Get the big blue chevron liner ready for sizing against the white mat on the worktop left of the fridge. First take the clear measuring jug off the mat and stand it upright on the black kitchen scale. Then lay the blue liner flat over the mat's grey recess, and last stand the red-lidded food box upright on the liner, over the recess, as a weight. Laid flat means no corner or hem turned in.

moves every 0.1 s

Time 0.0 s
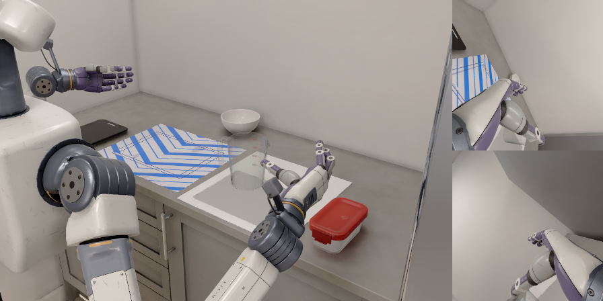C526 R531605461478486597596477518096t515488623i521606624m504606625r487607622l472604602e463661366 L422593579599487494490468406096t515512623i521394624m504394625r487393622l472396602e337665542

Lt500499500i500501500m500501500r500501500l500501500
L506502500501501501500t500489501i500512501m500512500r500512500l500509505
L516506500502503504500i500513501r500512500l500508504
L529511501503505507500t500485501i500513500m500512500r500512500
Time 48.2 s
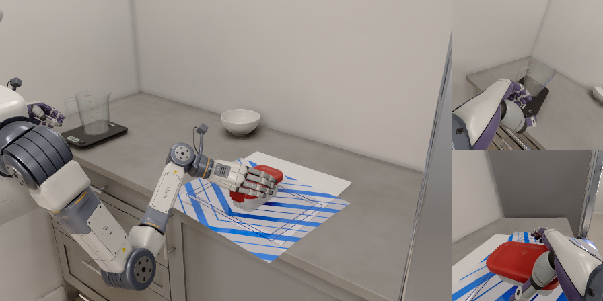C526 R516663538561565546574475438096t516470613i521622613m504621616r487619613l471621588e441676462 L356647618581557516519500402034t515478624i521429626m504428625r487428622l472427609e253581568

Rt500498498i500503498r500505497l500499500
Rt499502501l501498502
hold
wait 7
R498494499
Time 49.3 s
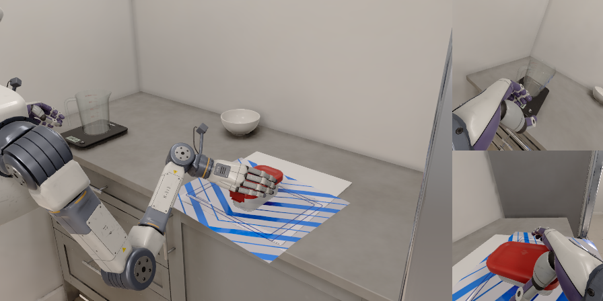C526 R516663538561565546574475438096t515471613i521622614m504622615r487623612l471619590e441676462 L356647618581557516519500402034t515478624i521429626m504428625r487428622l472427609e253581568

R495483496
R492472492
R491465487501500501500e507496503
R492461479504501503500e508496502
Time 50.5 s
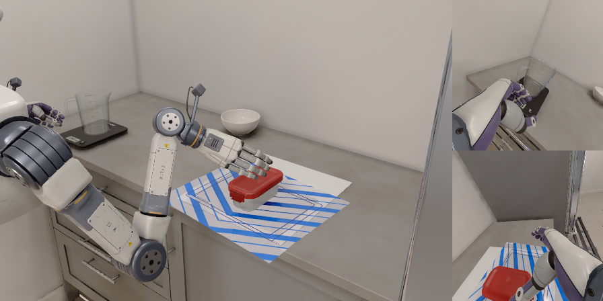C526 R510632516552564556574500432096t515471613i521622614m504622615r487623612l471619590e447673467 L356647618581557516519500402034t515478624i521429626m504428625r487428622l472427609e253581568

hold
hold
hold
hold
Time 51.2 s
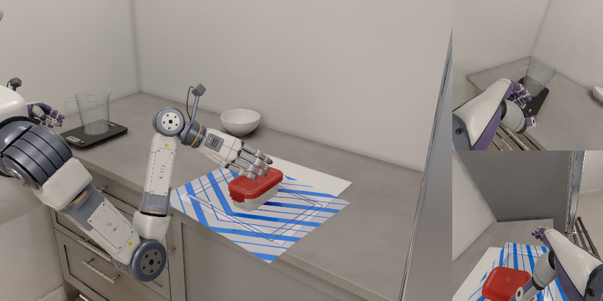C526 R510632516552564556573500432096t515471613i521622614m504622615r487623612l471619590e446673467 L356647618581557516519500402034t515478624i521429626m504428625r487428622l472427609e253581568

done
